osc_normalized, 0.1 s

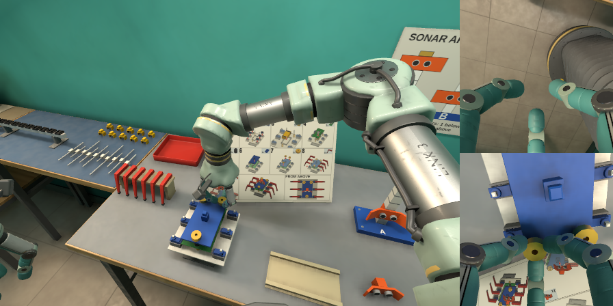R 511 -91 122, 3 -3 -100, 94 34 2, 18, tips 0 -19 146, 14 8 146, -14 8 146. L 342 290 225, 0 -1 -100, 25 -97 1, 30, tips 0 24 147, 20 -12 146, -20 -11 146. Base. Head -13 38. Camera 109 -18 602, 77 -18 -62, -23 -97 0

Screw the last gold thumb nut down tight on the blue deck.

[0.001, 0.000, 0.002, 0.000, 0.000, 0.000, 0.95, 0.000, 0.000, 0.000, 0.000, 0.000, 0.000, 0.000, 0.000, 0.000, 0.002, 0.000, -0.001, 0.000, 0.000, 0.000, 0.56, 0.000, 0.000, 0.000, 0.000, 0.000, 0.000, 0.000, 0.000, 0.000, 0.000, 0.000, 0.000, 0.000, 0.000]
